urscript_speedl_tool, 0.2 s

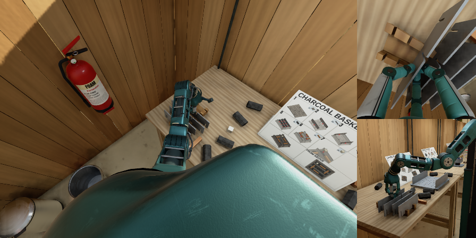R 73 724 498, 0 100 0, -73 0 -69, 0, tips 0 -12 152, 5 3 153, -6 3 152. Base. Camera 805, 0 86 52, 100 0 0

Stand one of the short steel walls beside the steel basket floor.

speedl(in_tool([0.002, 0.002, -0.082, 0.00, 0.00, 0.00]), a=5)
rq_move(213)
set_thumb([0.000, 0.000, 0.000])
set_index([0.000, 0.000, 0.000])
set_middle([0.000, 0.000, 0.000])
set_base([0.000, 0.000, 0.00])
